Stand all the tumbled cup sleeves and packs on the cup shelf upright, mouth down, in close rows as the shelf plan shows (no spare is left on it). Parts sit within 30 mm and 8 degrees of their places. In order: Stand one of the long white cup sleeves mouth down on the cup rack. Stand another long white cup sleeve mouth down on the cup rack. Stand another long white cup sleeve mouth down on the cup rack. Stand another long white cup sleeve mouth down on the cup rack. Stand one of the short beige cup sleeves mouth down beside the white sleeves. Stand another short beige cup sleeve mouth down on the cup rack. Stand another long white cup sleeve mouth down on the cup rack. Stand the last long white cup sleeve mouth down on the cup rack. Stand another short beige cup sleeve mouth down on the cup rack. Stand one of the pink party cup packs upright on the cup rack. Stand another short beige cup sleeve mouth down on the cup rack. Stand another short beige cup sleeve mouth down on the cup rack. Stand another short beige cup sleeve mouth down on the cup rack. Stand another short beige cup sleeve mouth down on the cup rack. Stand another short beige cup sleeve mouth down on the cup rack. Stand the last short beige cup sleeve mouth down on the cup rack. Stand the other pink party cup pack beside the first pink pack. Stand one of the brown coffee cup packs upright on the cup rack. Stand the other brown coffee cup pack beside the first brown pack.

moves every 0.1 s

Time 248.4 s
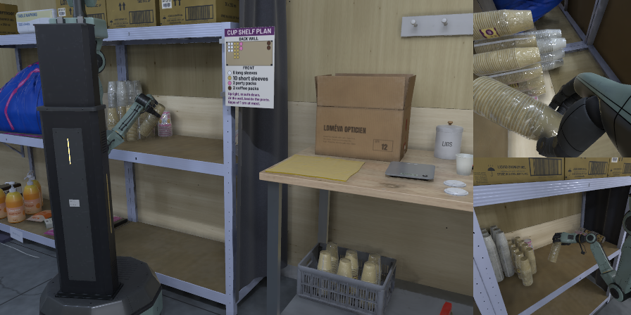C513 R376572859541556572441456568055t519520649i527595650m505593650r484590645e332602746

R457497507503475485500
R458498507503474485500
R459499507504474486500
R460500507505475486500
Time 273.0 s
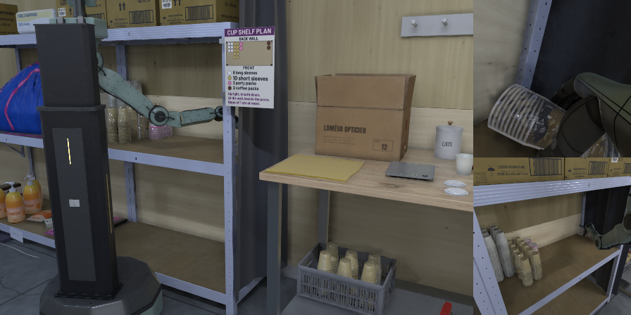C513 R530605829538588528592466480100t519496649i527616650m505615650r484616646e400567777

R500502500
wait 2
Rt500502500i500498500m500498500r500499500
Rt500506500i500495500m500495500r500496500
Ri500495500
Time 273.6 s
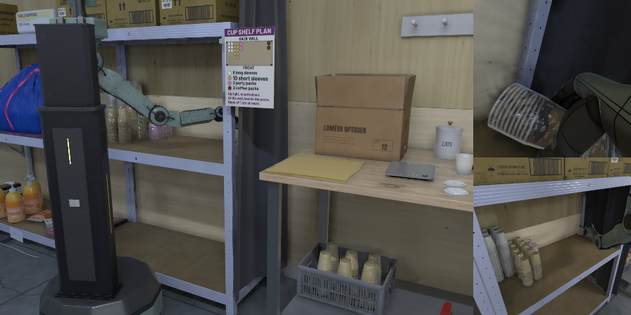C513 R530606829538588528592466480096t519499649i527613650m505613650r484615646e400567777

Rt500505500i500495500m500495500r500496500
Rt500505500i500495500m500495500r500496500
Rt500505500i500495500m500495500r500496500
Rt500505500i501500500m500495500r500496500
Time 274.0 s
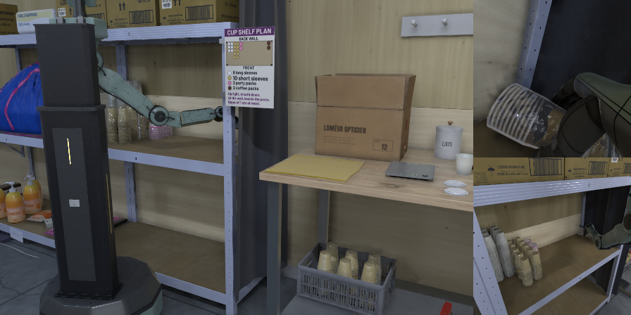C513 R530606829538588528592466480083t519505649i527607650m506607650r484610646e400567777

Rt500505500i500502500m500495500r500495500
Rt500499500m500495500
Rt500507500i500494500m500498499r500494500
Rt501524499i500485500m500494499r500495500
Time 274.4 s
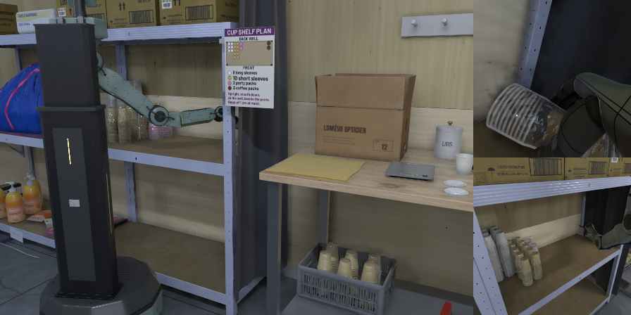C513 R530606829538588528592466480081t519506649i527608650m506604650r484604646e400567777

Rt502540495i500477499m500490499
Rt503542493i499477499m500488499
R500498500t503542492i499474498m500485498r500494499
R498488499
